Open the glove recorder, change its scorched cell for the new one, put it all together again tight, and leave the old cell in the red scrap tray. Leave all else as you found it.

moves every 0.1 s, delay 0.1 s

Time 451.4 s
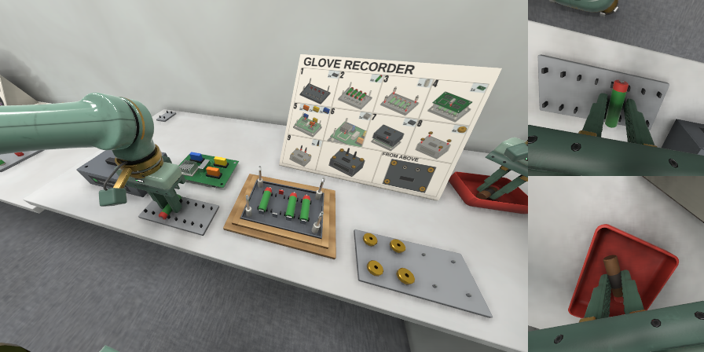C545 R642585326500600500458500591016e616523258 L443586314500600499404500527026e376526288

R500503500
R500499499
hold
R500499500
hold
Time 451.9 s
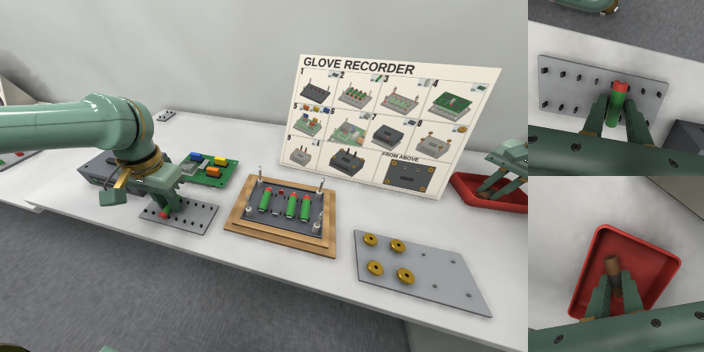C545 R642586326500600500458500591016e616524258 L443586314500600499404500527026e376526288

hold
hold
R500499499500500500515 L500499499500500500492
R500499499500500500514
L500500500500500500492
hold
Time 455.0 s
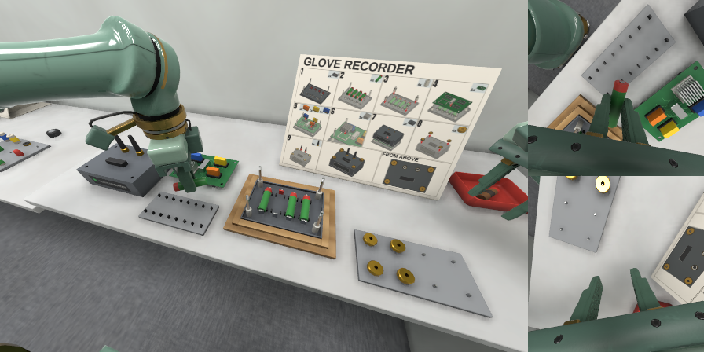C545 R594561297501600501469499595042e625507231 L462566315500600499477501597017e391516301

R465499481499502500496 L510494500500517500500
R465499481500502500500 L510494500501517500500
R466500480500503501500 L510493500501517500500
R467500480 L510493500500517500500
R472500484499502501500 L510494500500517500500
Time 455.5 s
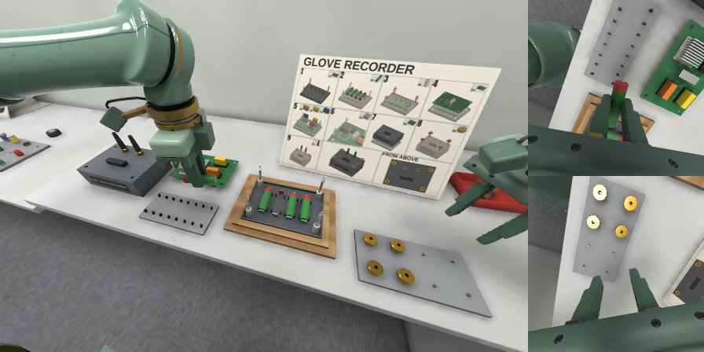C545 R577560287501600501474500596038e625506232 L467563315499600500507500600017e395515304

R479500489 L510493500500517499500
R489500494 L511494499500517499500
R497500497 L511495499500517500500
L513497500500517500500
L514498500500517500500
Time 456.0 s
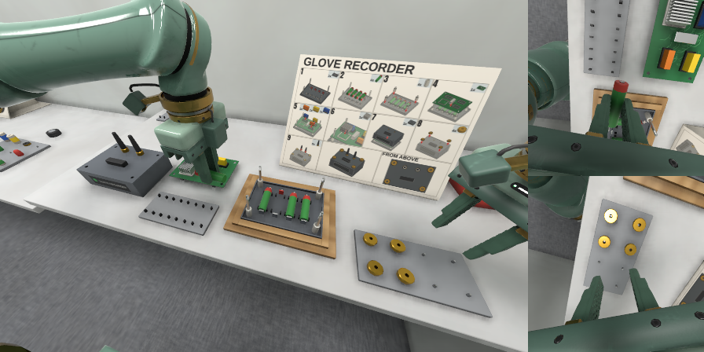C545 R570561283501600500475500597038e623505234 L474560316500600500542501591017e403515309

L514500499500517500500
L514500499501517499500
L514500500501517499500
L515500500500517500500
L515500500500517500500
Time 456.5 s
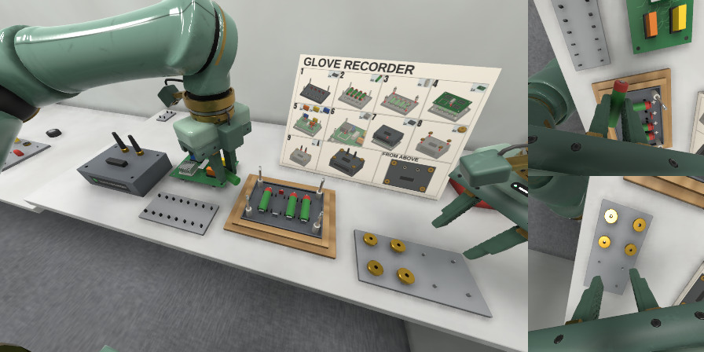C545 R570561283501600500475500597038e623505234 L481560316500600500567500574017e409517312

L514500499500517500500
L514500499500517500500
L514500500500517499500
L514500500501517499500
L514500500501517500500
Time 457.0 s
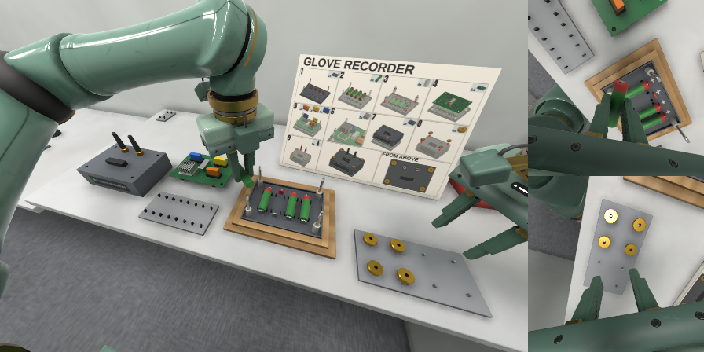C545 R570561283501600500475500597038e623505234 L489561316500600500588500548017e417519316

L515499499500517500500
L515500499500517500500
L514500500500517500500
L514500500500517499500
L514501499500517499500
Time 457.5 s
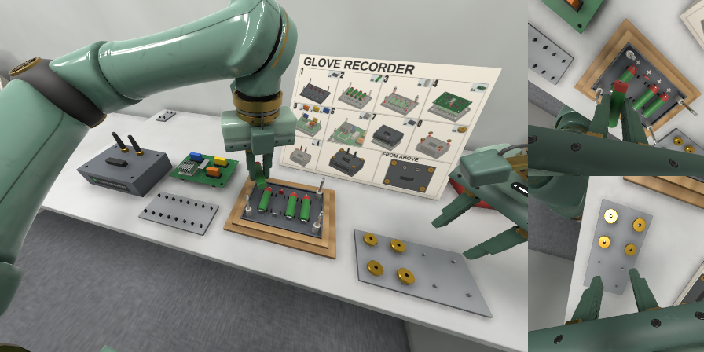C545 R570561283501600500475500597038e623505234 L498561316500600500599500513017e428523319

L514500500501517500500
L514500500501517500500
L514501499500517500500
L512506499500515499500
L509513499500512499500
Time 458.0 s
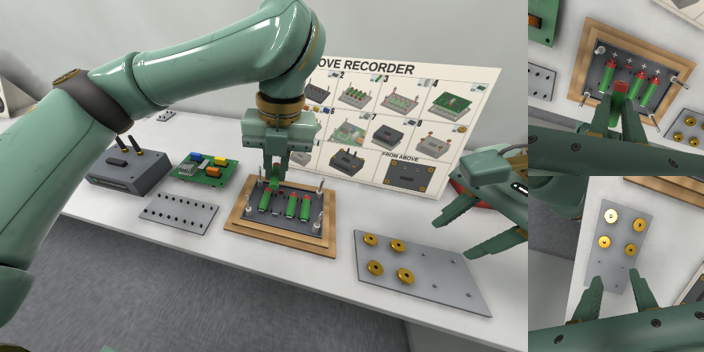C545 R570561283501600500475500597038e623505234 L506563316500600500598500481017e436527320

L504525499500507500500
L501534499500503500500
L500531499501502500500
L500523500
L500512499500501500500
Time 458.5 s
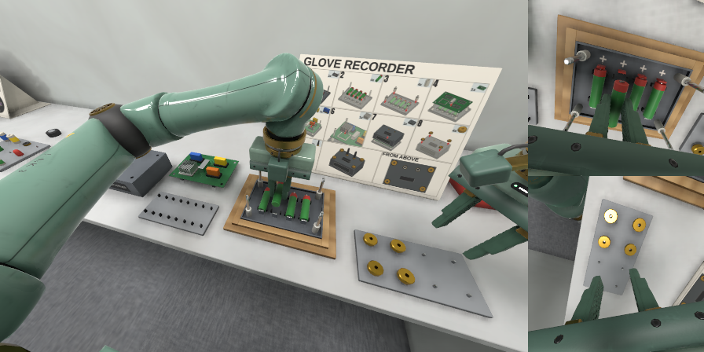C545 R570561283501600500475500597038e623505234 L507577316500600500596500473017e437538321

hold
hold
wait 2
L500500500
L500501500
L500502500
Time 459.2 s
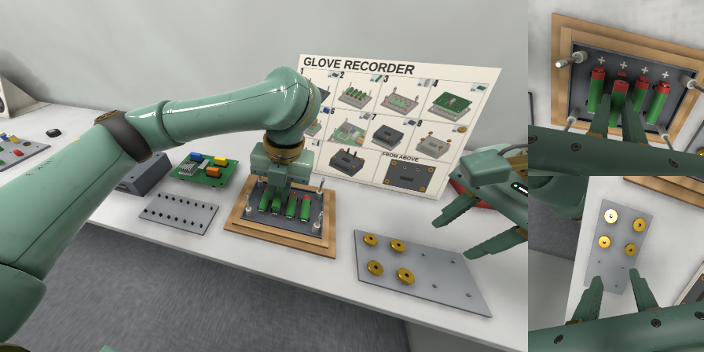C545 R570561283501600500475500597038e623505234 L507579316500600500596500473017e437541321

L500502500
L500501500500499500500
L500501500
L500502499
L500502499
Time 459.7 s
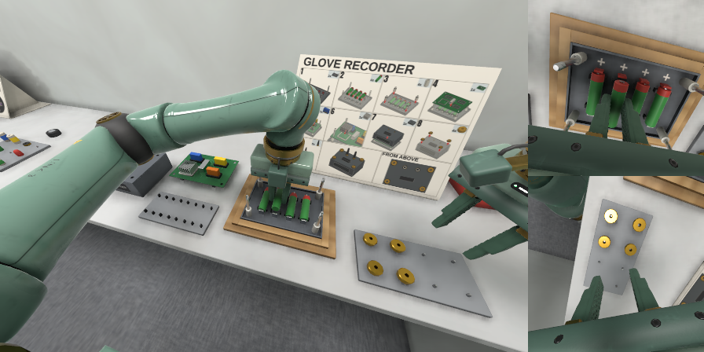C545 R570561283501600500475500597038e623505234 L507580316500600500596500473017e437542321

L500502500e500506499
L500502500e500506499
Le500504500
L499502499
L500502499
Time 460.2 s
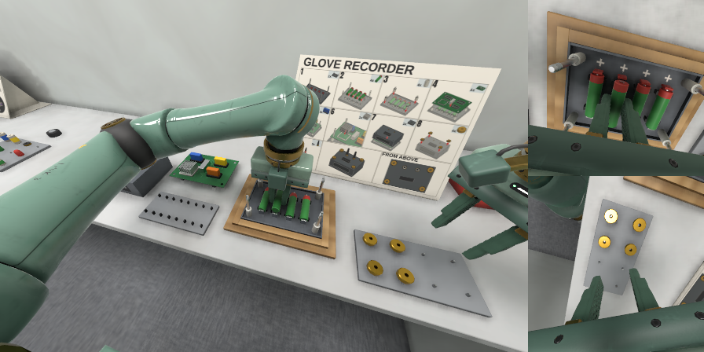C545 R570561284501600500475500597038e623505235 L507582317500600500596500473017e438544321

L500501499
L500501500
L500502500
L500502500
L500502500
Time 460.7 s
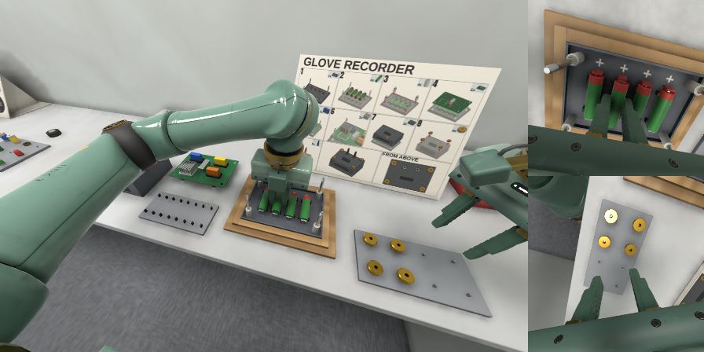C545 R570561283501600500475500597038e623505234 L507583316500600500596500473017e438545320

L500503500
L500500500
hold
hold
L500499500
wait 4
L500500499
hold
L499501499
L499502499
hold
L500503499
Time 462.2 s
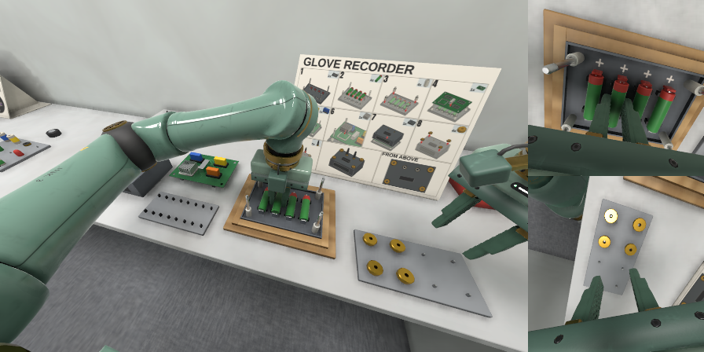C545 R570561283501600500475500597038e623505234 L507583316500600500596500473017e437546320

L500504499
L499504499
L499505499
hold
L499505499
hold
L499504499
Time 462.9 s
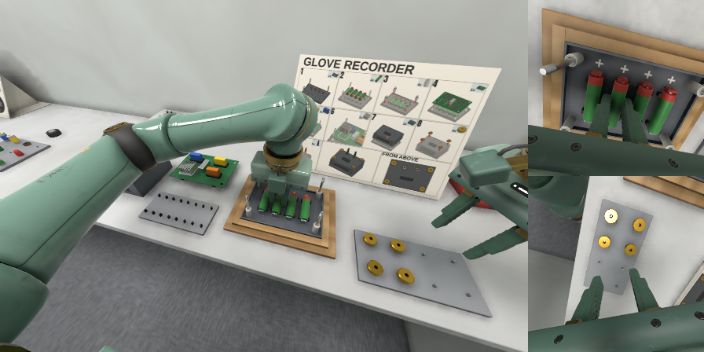C545 R570561283501600500475500597038e623505234 L507584316500600500596500473017e437546320

L500505499
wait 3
L500502500
L500501500
L500500499
hold
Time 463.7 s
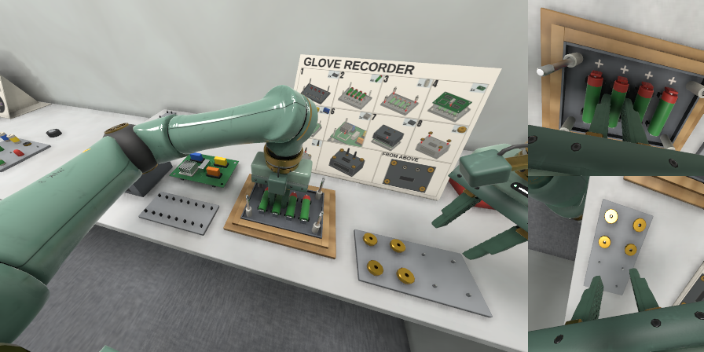C545 R570561284501600500475500597038e623505235 L507584316500600501596500473017e437547320

L500499499
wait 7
L500499500500500500515
L500499500500500500505
hold
hold
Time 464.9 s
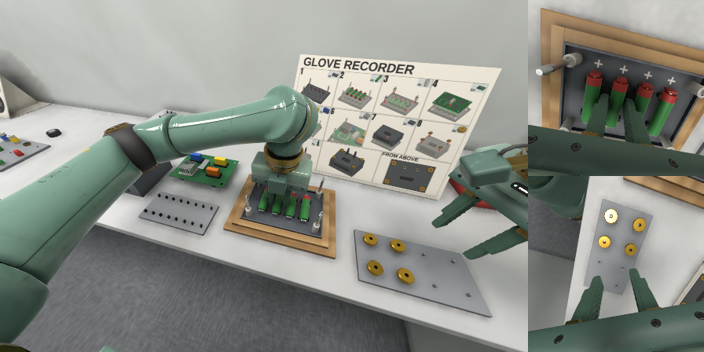C545 R570561283501600500475500597038e623505234 L507584316500600501596500473022e437547320

hold
hold
L500493499
L500485499
L500477499
L500470499
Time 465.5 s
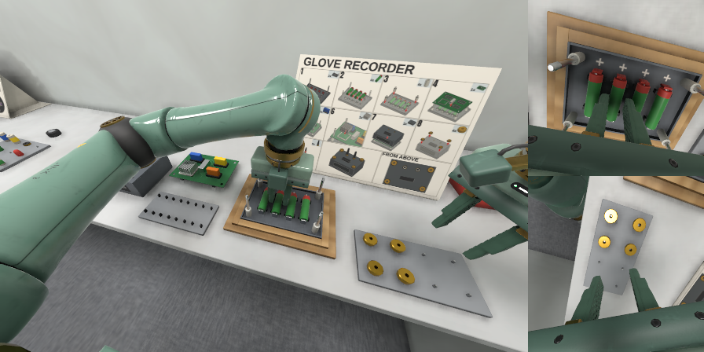C545 R570561283501600500475500597038e623505234 L507578316500600501596500474022e438541321

L499467499
L498468500499500500505
L496474502499497500500
L493481503500494500500
L489489506500490500500
